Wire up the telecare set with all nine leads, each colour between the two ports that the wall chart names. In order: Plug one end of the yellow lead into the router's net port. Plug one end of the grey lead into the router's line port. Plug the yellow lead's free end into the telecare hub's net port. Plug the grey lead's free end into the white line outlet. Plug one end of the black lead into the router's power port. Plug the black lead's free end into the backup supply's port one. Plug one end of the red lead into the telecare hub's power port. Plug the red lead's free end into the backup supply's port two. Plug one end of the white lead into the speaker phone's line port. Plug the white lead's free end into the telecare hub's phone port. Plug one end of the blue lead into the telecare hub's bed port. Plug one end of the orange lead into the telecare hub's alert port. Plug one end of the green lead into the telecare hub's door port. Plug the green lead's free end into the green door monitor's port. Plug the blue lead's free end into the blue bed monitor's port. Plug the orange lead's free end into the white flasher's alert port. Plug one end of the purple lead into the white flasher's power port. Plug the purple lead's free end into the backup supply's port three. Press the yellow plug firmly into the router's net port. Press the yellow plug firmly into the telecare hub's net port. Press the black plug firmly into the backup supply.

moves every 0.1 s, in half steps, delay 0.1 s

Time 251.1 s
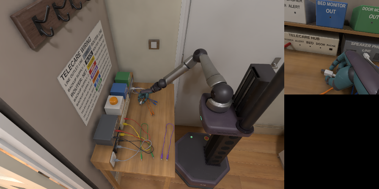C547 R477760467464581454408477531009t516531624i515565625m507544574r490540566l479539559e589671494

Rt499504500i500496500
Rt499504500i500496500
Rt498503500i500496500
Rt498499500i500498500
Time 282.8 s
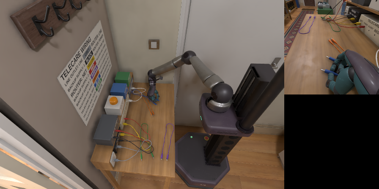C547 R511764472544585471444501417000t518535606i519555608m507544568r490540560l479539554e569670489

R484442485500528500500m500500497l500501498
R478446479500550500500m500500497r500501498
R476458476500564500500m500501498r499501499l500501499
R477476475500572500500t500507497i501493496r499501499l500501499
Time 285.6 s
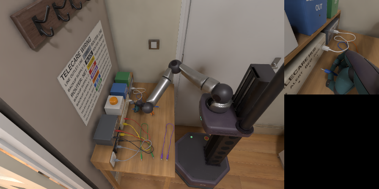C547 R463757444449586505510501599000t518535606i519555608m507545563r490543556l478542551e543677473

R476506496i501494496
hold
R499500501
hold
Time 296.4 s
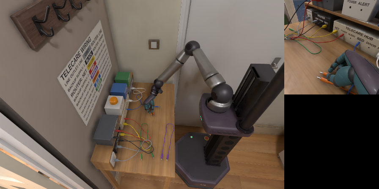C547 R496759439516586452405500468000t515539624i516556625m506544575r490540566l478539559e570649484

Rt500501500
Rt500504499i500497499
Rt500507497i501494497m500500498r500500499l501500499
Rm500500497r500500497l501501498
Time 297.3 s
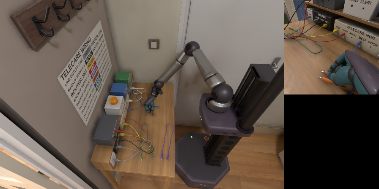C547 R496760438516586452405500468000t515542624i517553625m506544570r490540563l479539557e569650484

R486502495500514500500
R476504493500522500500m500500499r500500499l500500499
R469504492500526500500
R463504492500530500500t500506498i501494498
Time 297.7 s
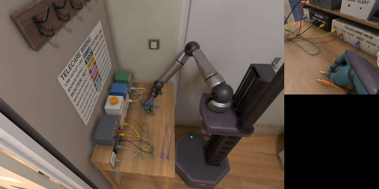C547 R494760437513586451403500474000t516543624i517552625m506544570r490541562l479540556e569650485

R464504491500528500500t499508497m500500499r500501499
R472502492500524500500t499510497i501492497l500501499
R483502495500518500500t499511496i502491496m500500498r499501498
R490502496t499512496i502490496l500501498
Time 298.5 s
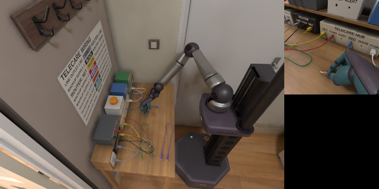C547 R487760436504586449400501494000t517542624i517552625m506544566r490542559l478541553e569652485

R500502500t500517493i502485493r500501498l500501499
R500494506i503484493m500501498l500501499
R500482514m500500499
R505462524t500511495i502490495m500499501r500500501l501499501
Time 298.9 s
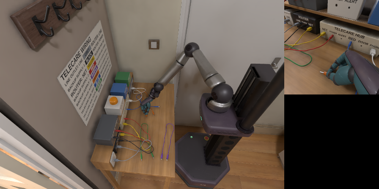C547 R487760436504586449400501494000t517543624i517552624m506545564r490542557l478542552e569652485

R509448531499500501500t499498499i499501499m500497505r500500504l501498505
R505458532t499489501i498509501m500497507r500498508l501497505
R496478527497500500500t499488501i499510501m500500508l500499505
R492494517i499508501l500500504
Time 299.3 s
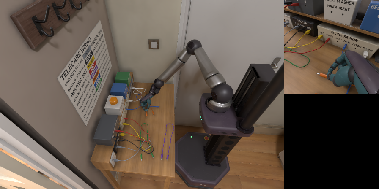C547 R487753441503586449400500494000t516540623i516555624m507542569r490542561l479539556e572646484

Rr500500502l500500502
Rt500499500
hold
hold
hold
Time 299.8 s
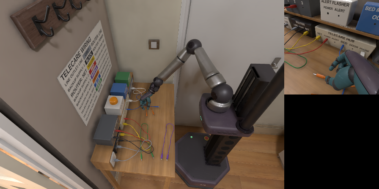C547 R486753443503585448400501494007t515531624i515563625m507544574r490541566l479539559e572646484

Rt500499501i500502501
Rt500490502i499513502
Rt500475502i499527502
Rt500465499i499535498
Rt500468497i500529496
Rt500480496i501516496
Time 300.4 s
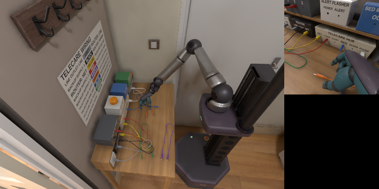C547 R486753443503585448400501494043t515508627i514589628m507544574r490541566l479539559e572646484

hold
Rt500497499
Ri500501500
hold
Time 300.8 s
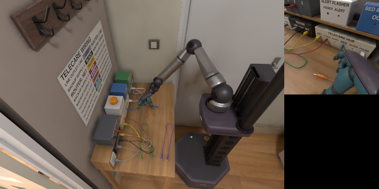C547 R486753443503585448400501494071t515488623i515605624m507544574r490541566l479539559e572646484

hold
hold
R505522483500498500500t500516502i500489502
R506542467501496501500t500517500
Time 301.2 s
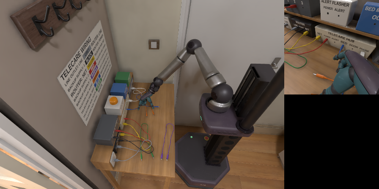C547 R486753443503585448400501494071t515488623i515605624m507544574r490541566l479539559e572646484

R509552462t500514497i500487500
R505544469t500509492i500489493
R507536476500498500500t501511485i500489488
R504530479t501510486i501489484
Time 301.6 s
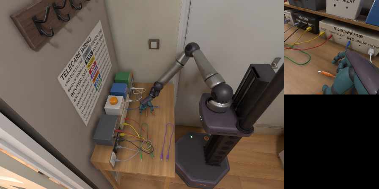C547 R487761438504586449400500493041t515508619i515586622m507544574r490541566l479539559e570653486

R504524484t501511490i501490488
R503518489t501516496i501490494
Ri501491499
Rt500508499i501489500
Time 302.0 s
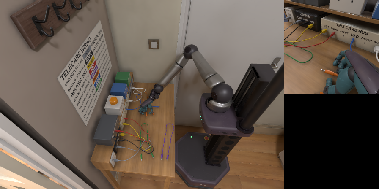C547 R487764435505586448400500492018t517525607i517573608m507544574r490541566l479539559e569657487

Ri500495500
Rt500494500i501495500
Rt500497500i501495500
Rt500501500
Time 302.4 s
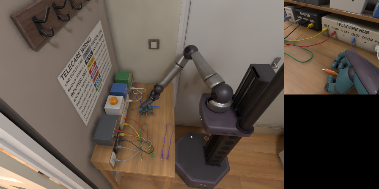C547 R488765435504586449400500492012t517527606i518564608m507544574r490541566l479539559e569658487

Ri500495500
Rt500504500i500495500
Rt500504500i500495500
Rt501504500i501495500
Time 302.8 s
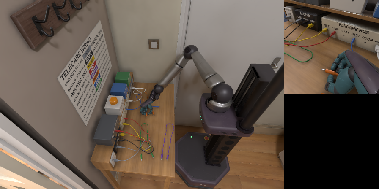C547 R488765435504586448400500492006t517530606i518558608m507544574r490541566l479539559e569658487

Rt501504500i501495500
Rt500504500i500495500
Rt500501500i500499500
Rt500501499i500498498
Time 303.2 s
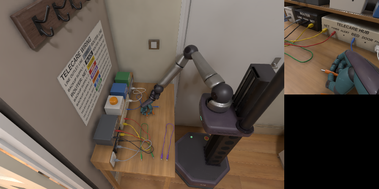C547 R487765435504586448400500492000t518534607i519554609m507544574r490541566l479539559e569658487

Rt500504497i501495496m500500497r500500497l500500498
Rt501506496i502493495l501500497
Rm500500497
Rt500503498i501495497m500500497r500500497l501501497
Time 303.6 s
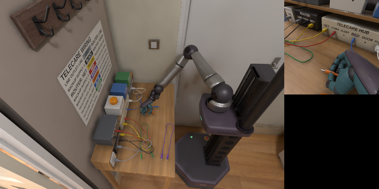C547 R488765435504586449400500492000t518534606i520554608m507544571r491541563l479539557e569658487

Rt499501499i499496498m500500497
Rm500500497r499500497l500500498
Rt500501499m500500497r499500497l500500498
Rr500501498
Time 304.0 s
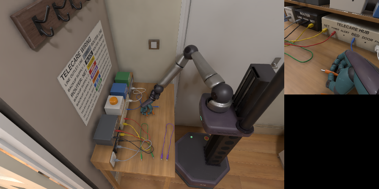C547 R488765435504586448400500492000t518534606i519554608m507544567r490540560l479540555e569658487

R501490499t500503498i501495496m500501498r500501498
R499474499t500504498i501494496m500501498l500501499
R494454497500510500500t500505498i501493496m500501498r500501498
R490436496500528500500m500500498l500501498
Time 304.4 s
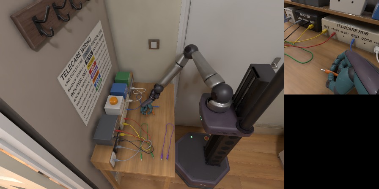C547 R487763435504586448400500492000t518534606i519554608m507545565r490541558l479540553e569656486

R484440493500546500500
R481458493500560500500r499501499l500501499
R480482492500568500500e549568536
R480494492500570500500t500506497i501492496e543602539
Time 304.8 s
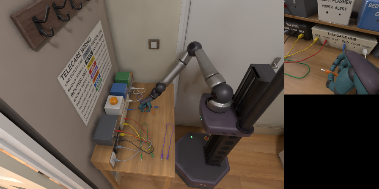C547 R484754434491586449402500518000t518534607i519554608m507545563r490542556l478542551e574652487

R479498493500572500500t500508496i502491494e527616532
R479498493501572501500t500509496i502490494
R474496492501572501500t501510495i502489493
R472496492501572501500t501511494i502488492
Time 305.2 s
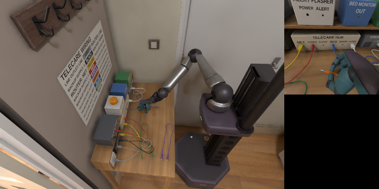C547 R479754434471586457418501557000t517534607i520553609m507545563r490543556l478542551e579669492

R469498492500572500500t501513493i501487491e423572473
R467498491500572500500e409564462
R467500491500572500500t502512493e403558454
R466498489503572500500e396552444
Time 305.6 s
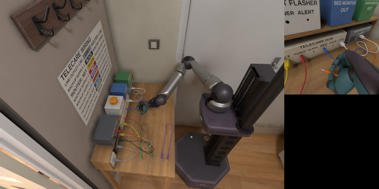C547 R474754433457586472448501585000t517535606i519553609m507545563r490543556l478542551e569681489

R466500489503572500500e396548435
R463500489503572500500e397548426
R456504491500570500500
R448514491500566500500
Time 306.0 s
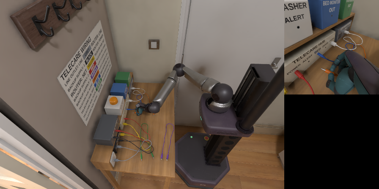C547 R467754433449586492486501599000t517535606i519553609m507545563r490543556l478542551e552690480

R446524493500552500500
R450526494t502510495i503489492r500501499
R463520498t501506497i501492495m500501499
Rt501505498i501493496
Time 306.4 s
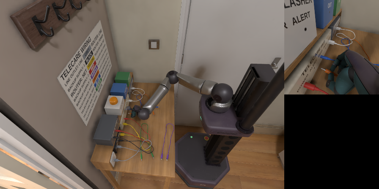C547 R458757433449586506514501599000t517535606i519553609m507545563r490543556l478542551e539695467

hold
R500500500500500500500
hold
hold
hold
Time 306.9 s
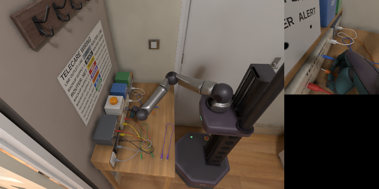C547 R457758433449586507514501599000t518534607i519553609m507546562r490543556l478542551e538696465

hold
R500498500
hold
R496502501
R492504503
R489506503
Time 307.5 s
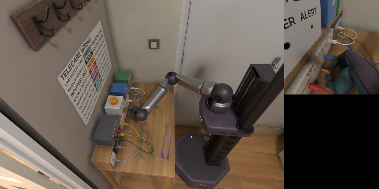C547 R456759433449586507514501599000t518534607i519553609m507546562r490543556l478542551e537696465

R487502502
R490500502
R492496500
R496494501
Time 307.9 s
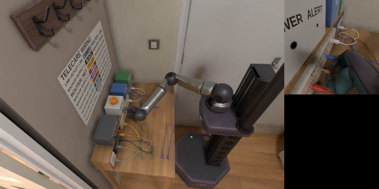C547 R454759433449586507514501599000t518534607i519553609m507546562r490543556l478542551e537696464

R497492500
R499488501e499502499
R497488500t501507497i502492494
R497490500t501508496i502490493
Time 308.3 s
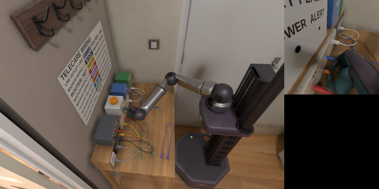C547 R453758433449586507514501599000t517534607i519553609m507546562r490543556l478542551e536696464

Rt501509495i502489492
Rt502511494i502488491
Rt502512494i501487491
Ri501487490
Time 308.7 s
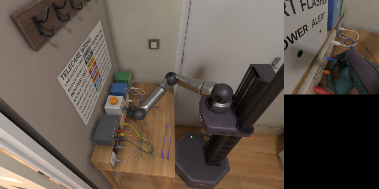C547 R453757433449586507514501599000t517534607i520553609m507546562r490543556l478542551e536696464

Rt502511494i502488491
Rt502507497i502491494
Rt502510495i502489492m500499501
R497498500t503515492i503485489
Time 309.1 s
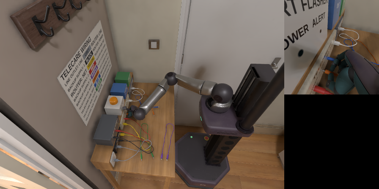C547 R453757433449586507514501599000t517534607i519553609m507546562r490543556l478542551e536696464

R493498502t502510494i503489492
R490498502t502510495
R487498502t502512494i503488491
R487498502t502514493i503486490
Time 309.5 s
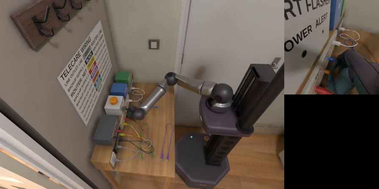C547 R452758433449586507514501599000t517534607i519553609m507545563r490543556l478542551e536696463

R486496500t503516491i504484488
R483496500t503517490i504483487
R483496500t504519489i505481485
hold
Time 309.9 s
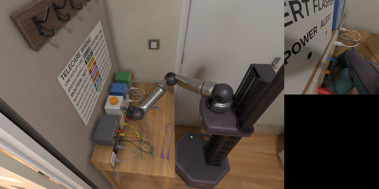C547 R450757433450586507515501599000t516534607i519553609m507545563r490543556l478542551e535696462

hold
hold
R497496500
R500496500t503514492i503485489
Rt501505498i501494497
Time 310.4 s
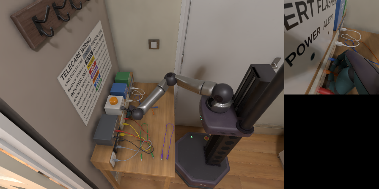C547 R450758434449586507514501599000t516535607i519553609m507545563r490543556l478542551e535695462

Rt500499500i500501500
R500498500t500497500i500503500
Rt500494500i499505499
Rt501493500i499511499m500499505r500498504l501498503
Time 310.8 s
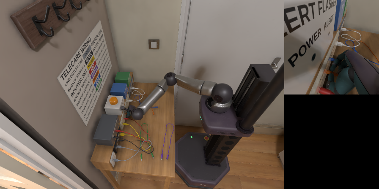C547 R450757433449586507514501599002t516533606i519555609m507545563r490543556l478542551e535695462

R503498500t501496501i499508499m500500506r500499503l500499503
Rt501497501m500500506r500498507l501498505
R503496497i500501500m499500506r500499504l500499503
R510486498i500499500m499499505r500500504
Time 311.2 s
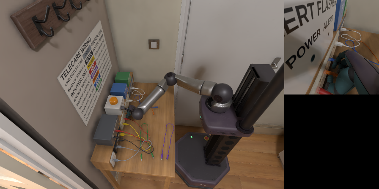C547 R450757434449586507514501599009t517529607i518564608m507544569r490541561l478540555e535695462

R521468495i500499500r500500502l500500502
R544434486501490501500t500499500m500500502r500500502e520472531
R562402473501476501500t500502500r500500502e532456545
R567376462500464500500t500503500r500500502l501500502e539440552
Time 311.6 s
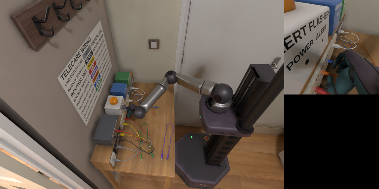C547 R454751432449586505512501599010t517528607i518564608m506543574r490541564l478539558e536693464

R564364454500454500500r500499501e542426552
R558368442500444500500r500499501e543424547
R557384432500432500500
R556428418500420500500
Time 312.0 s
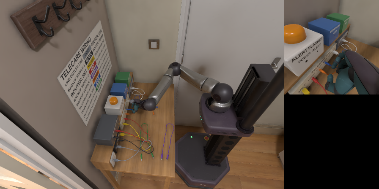C547 R464729423449586491484500599008t518531607i518563608m506543574r490540566l479539559e543682473

R559474407500412500500e557484544
R559518396500406500500e552510536
R557542391500406500500
R553554390499404501500
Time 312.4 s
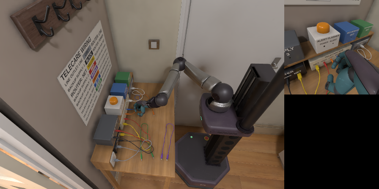C547 R474725407460586469439500579007t517531607i518563608m506543574r490540566l479539559e552677480

R552556389499404501500e530520518
R549554389499404501500e519516512
R545552387499404501500e497506497
R540552386499404499500e474486486
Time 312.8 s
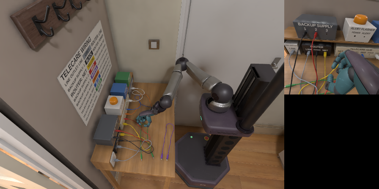C547 R483734388482586452406500535007t517531607i518563608m506543574r490540566l479539559e557679483

R539558385499404499500
R536572390497410500500
R532588400499420501500
R523586422499444501500e427494438
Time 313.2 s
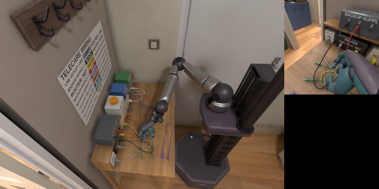C547 R490745369510586450402501482007t517531607i518563608m506543574r490540566l479539559e550675479

R516572446499468501500
R509544470
R507522487
hold
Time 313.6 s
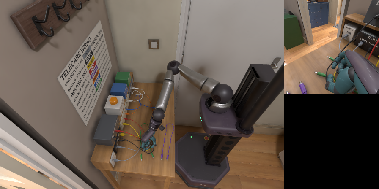C547 R493756360519586452407500463007t517531607i518563608m506543574r490540566l479539559e540676471

hold
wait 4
R501498501
hold
hold
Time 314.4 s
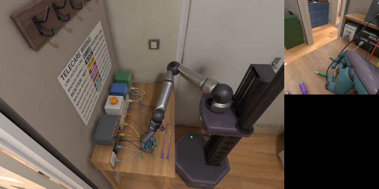C547 R493757359519586452407500463007t517531607i518563608m506543574r490540566l479539559e540678471

R510518484
R516534469
R518544464
R514538471
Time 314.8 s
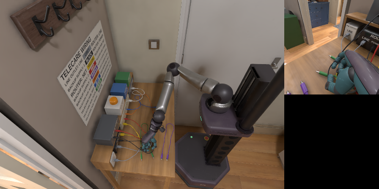C547 R494759358519586452407500463007t517531607i518563608m506543574r490540566l479539559e540682470

R508526483
R507516490
hold
hold
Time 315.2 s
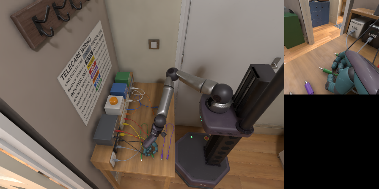C547 R495764354519586452407500463008t517531607i518564608m506543574r490540566l479539559e539690468

hold
Rt500504500i501495500
hold
Ri501495500
